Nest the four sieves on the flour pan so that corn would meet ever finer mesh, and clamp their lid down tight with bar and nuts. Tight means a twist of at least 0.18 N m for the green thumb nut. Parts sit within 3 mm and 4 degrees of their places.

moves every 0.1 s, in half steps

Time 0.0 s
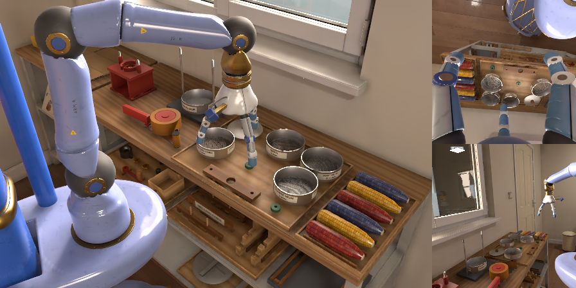C536 R510640447499600497459503591142t500418647i571541647m429541647e430570435

hold
R500496500
R500486500e500486500
R500474500e500472500
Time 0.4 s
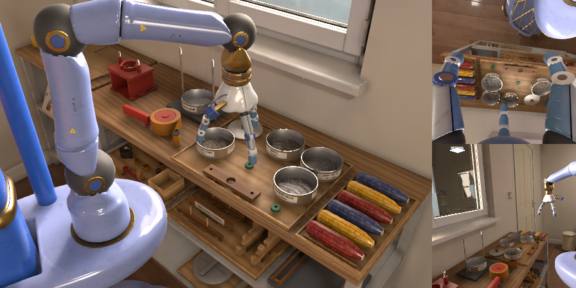C536 R510639447499600497459503591142t500418647i571541647m429541647e430569435

R500462500e500462500
R500452500e500460500
R500450500e500460500
R500456500e500460500
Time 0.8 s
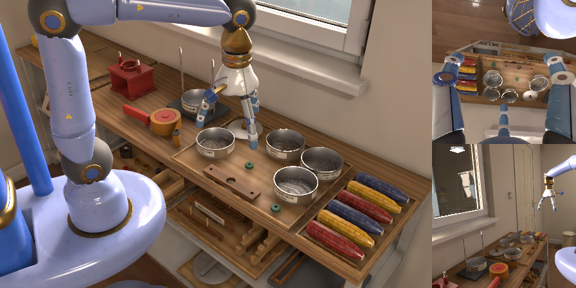C536 R510627447499600497459503591142t500418647i571541647m429541647e430561435

R500460500e500460500
R500462500e500460500
R500460500e500460500
R500460500e500460500
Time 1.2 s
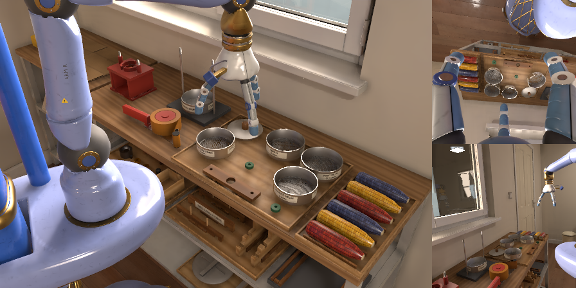C536 R510619447499600497459503591142t500418647i571541647m429541647e430552435

R500460500e500460500
R500462500e500460500
R500458500e500460500
R500460500e500460500
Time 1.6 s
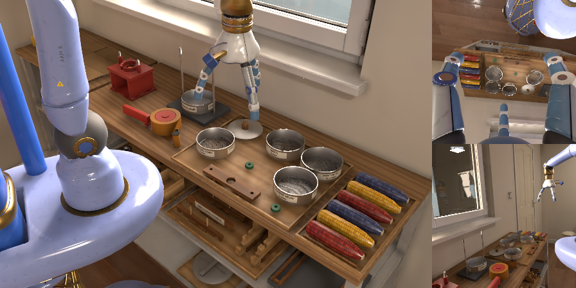C536 R510609447499600497459503591142t500418647i571541647m429541647e430543435

R500462500e500460500
R500466500e502460501
R500472500e502460501
R500484500e500474500
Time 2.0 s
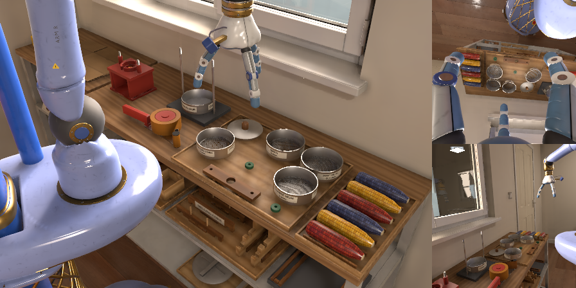C536 R510603447499600497459503591142t500418647i571541647m429541647e430534435

hold
hold
B500500501
B503503509
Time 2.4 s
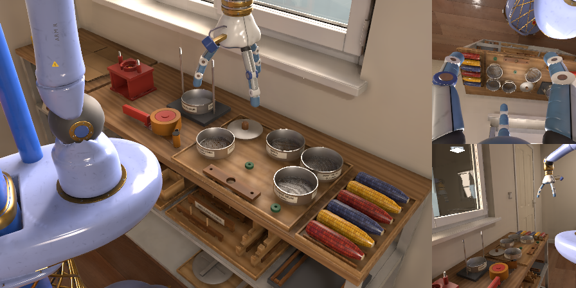C536 R510603447499600497459503591142t500418647i571541647m429541647e430533435

B508507523
B513512538
R502500501 B516516550
B519519560
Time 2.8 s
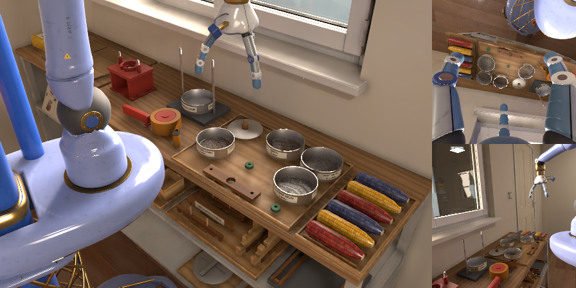C536 R510603468500600497447502585142t500418647i571541647m429541647e432533444

B521521566
B522522567
B521520563
B518518556
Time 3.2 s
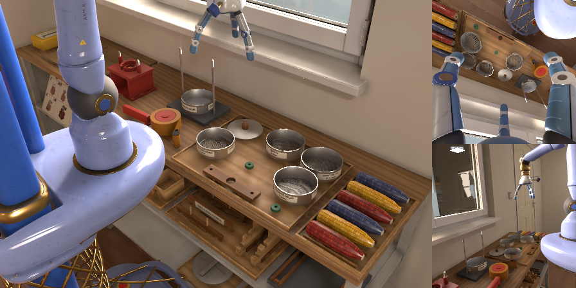C536 R506603495500600497433503574142t500418647i571541647m429541647e433533460

B514514545
B510509530
B505505515
hold
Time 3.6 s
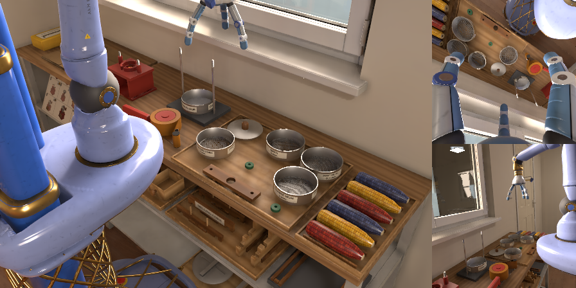C536 R501603510501600497426503567142t500418647i571541647m429541647e432533468

hold
hold
hold
hold
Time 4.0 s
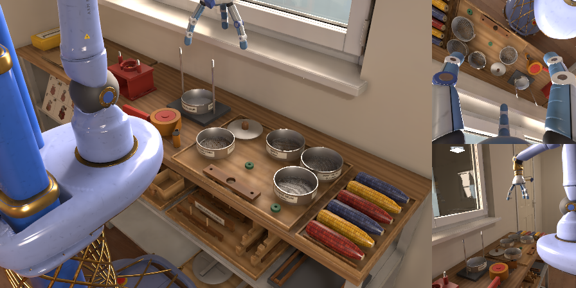C536 R501603510501600497426503567142t500418647i571541647m429541647e432533468

R519520496t500502500i499499500m501499500
R541542496t500503501i496498502m504498502
R560558495500504500500t500513504i483490505m517490505
R570566493500508500500t500502501i498499501m502499501
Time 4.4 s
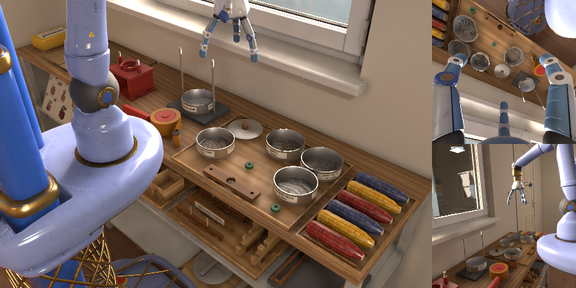C536 R509611509500600497427502568136t500423648i566538649m434538649e438534473

R576572491500514500500t500510502i487493503m513493503
R578576490501518497500t500495497i507504496m493504496
R578576490501518497500t500502500i497498500m503498500
R577578488501520497500t500494497i508505496m492505496
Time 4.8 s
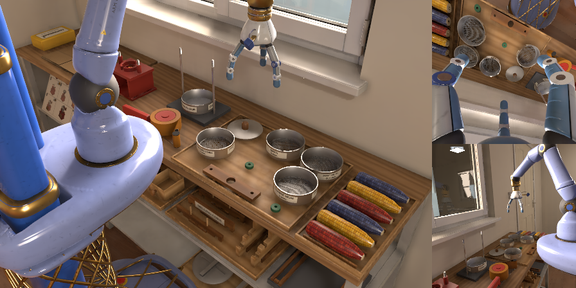C536 R528629507499600497437502577128t500426648i562536649m438536649e454539484

R578578490501520497500
R579578492501520497500
R579578492501520497500
R578576493501520497500t500499500
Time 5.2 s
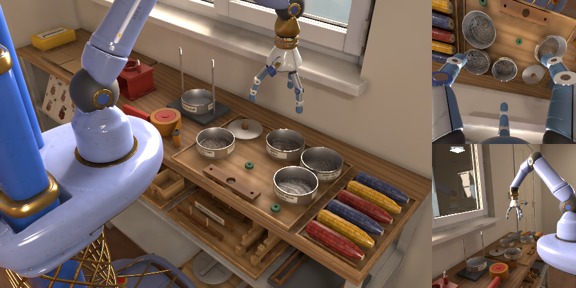C536 R545647505498600496449502586139t500422646i567539646m433539646e471549492

R576574491501520497500i501500500m499500500
R578576490501520497500
R579576492501520497500
R578576493501520497500
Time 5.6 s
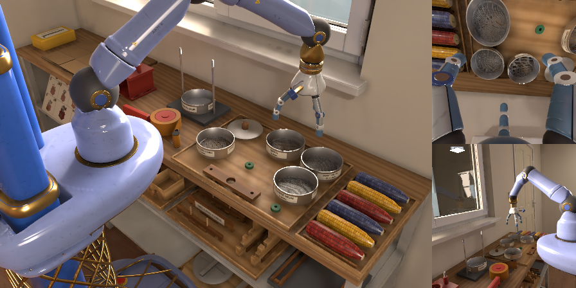C536 R563664503498600496463503593141t500422646i568539646m432539646e488565496

R573578493502516496500
R567578495502512496500
R553572495
R537566497e532566500
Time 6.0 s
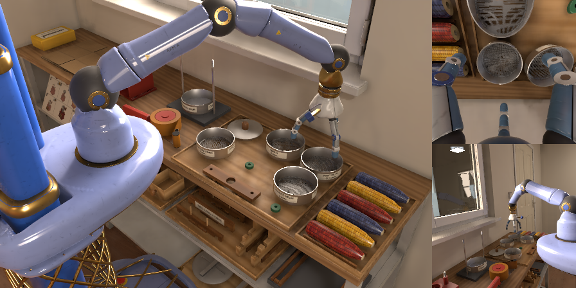C536 R576680502498600497469503595141t500422646i568539646m432539646e501584495

R520554498
R512540499
R506522501
hold
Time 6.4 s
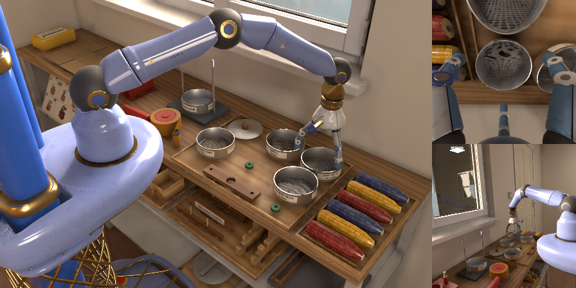C536 R578688502499600497469502595141t500422646i568539646m432539646e504592495

hold
hold
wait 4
R499498503
hold
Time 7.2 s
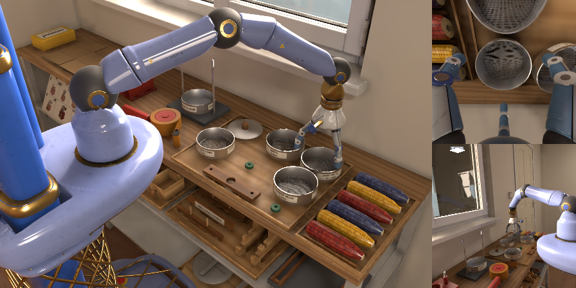C536 R578688502499600497470502595141t500422646i568539646m432539646e504592495

R500500500
hold
R499510498
R499528498
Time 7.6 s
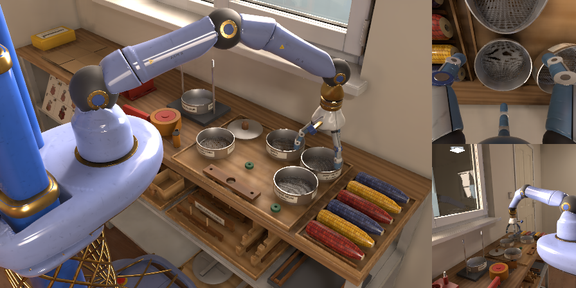C536 R578690502499600497469502595141t500422646i568539646m432539646e504592495

R501542497
R502544499
R500538500
R500528500
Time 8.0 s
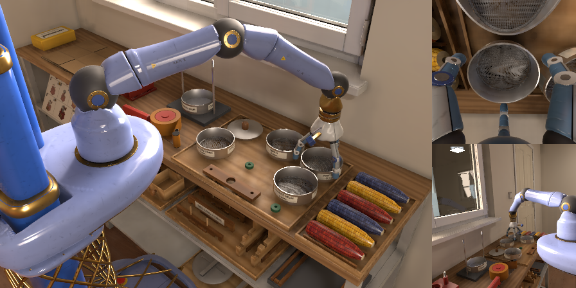C536 R578698502499600497469503595141t500422646i568539646m432539646e506598495

R500518500
hold
hold
hold
Rt500507500i495497500m505497500
